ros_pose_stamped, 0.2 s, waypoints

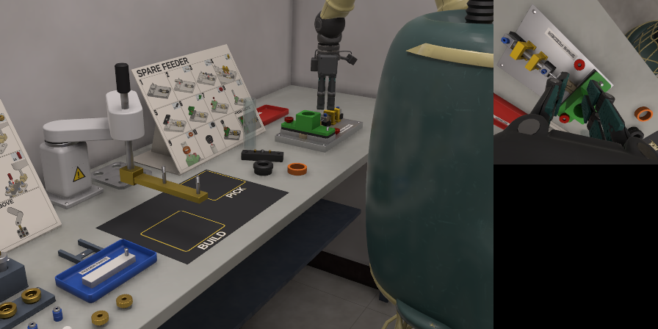R 553 -543 971, 0 0 -100, -41 91 0, 35. Base. Camera -132 960 1449, 50 -78 -38, -84 -54 0
pose: {position: {x: 0.5532, y: -0.5431, z: 0.9712}, orientation: {x: 0.212, y: -0.977, z: -0.001, w: 0.001}}
gripper: {position: 0.0350}
base: {forward: 0.0000, left: 0.0000, turn_left: 0.000}

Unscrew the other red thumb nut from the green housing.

pose: {position: {x: 0.5664, y: -0.5364, z: 0.9711}, orientation: {x: -0.029, y: -1.000, z: -0.001, w: 0.002}}
base: {forward: -0.0001, left: 0.0000, turn_left: 0.000}
